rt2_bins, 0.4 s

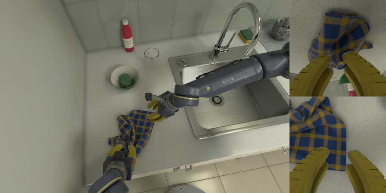R 608 44 40, 31 45 -84, 82 -57 0, 34. L 491 207 56, 56 -27 -79, 45 89 1, 20. Camera 319 165 719, 48 -16 -86, -38 -92 -4

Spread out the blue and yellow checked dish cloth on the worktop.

0 127 129 131 133 123 140 179 128 101 130 128 129 65 172
